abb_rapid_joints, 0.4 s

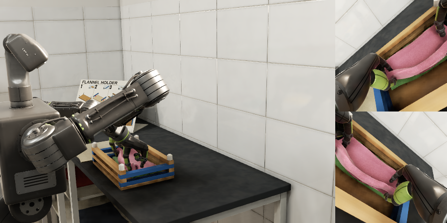R joints 115 3 -115 115 -116 68 -62, 406 71 52, 1 7 -100, 100 6 1, 21, tips 15 22 125, 16 72 126, 7 44 71, -10 41 63, -21 40 57. L joints 61 76 -63 131 58 -65 53, 422 260 48, 1 -7 -100, -99 12 -1, 7, tips 15 -33 124, 15 -66 125, 7 -43 72, -10 -41 64, -21 -39 58. Torso joints 305. Base. Camera -138 -1168 549, 47 85 -21, 87 -49 -3
T_ROB_R: MoveAbsJ [114.6,3.5,-114.9,114.7,-116.1,68.5,-61.7], vmax, fine, tool0;
T_ROB_R: g_MoveTo 20.8;
T_ROB_R: Set_thumb [15.2,22.2,124.5];
T_ROB_R: Set_index [15.6,72.1,125.8];
T_ROB_R: Set_middle [6.5,43.8,70.9];
T_ROB_R: Set_ring [-9.6,40.6,63.4];
T_ROB_R: Set_little [-21.3,39.6,57.5];
T_ROB_L: MoveAbsJ [61.1,76.0,-63.2,131.0,57.6,-65.3,52.8], vmax, fine, tool0;
T_ROB_L: g_MoveTo 6.5;
T_ROB_L: Set_thumb [15.2,-33.3,124.5];
T_ROB_L: Set_index [15.2,-66.2,124.9];
T_ROB_L: Set_middle [6.7,-43.4,71.8];
T_ROB_L: Set_ring [-9.8,-40.9,64.2];
T_ROB_L: Set_little [-21.3,-39.5,57.9];
Set_torso [305.2];
Set_base [0.0,0.0,0.0];

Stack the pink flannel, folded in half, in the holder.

T_ROB_R: MoveAbsJ [114.6,3.5,-114.9,114.6,-116.1,68.4,-61.7], vmax, fine, tool0;
T_ROB_R: g_MoveTo 11.2;
T_ROB_R: Set_thumb [15.2,29.2,124.5];
T_ROB_R: Set_index [15.6,66.1,125.8];
T_ROB_R: Set_middle [6.5,43.8,74.5];
T_ROB_R: Set_ring [-9.7,40.6,66.3];
T_ROB_R: Set_little [-21.3,38.6,59.5];
T_ROB_L: g_MoveTo 0.0;
T_ROB_L: Set_thumb [16.2,-44.9,121.3];
T_ROB_L: Set_index [17.1,-55.7,123.0];
T_ROB_L: Set_middle [6.7,-43.4,69.2];
T_ROB_L: Set_ring [-9.8,-40.9,61.2];
T_ROB_L: Set_little [-21.3,-39.5,55.9];
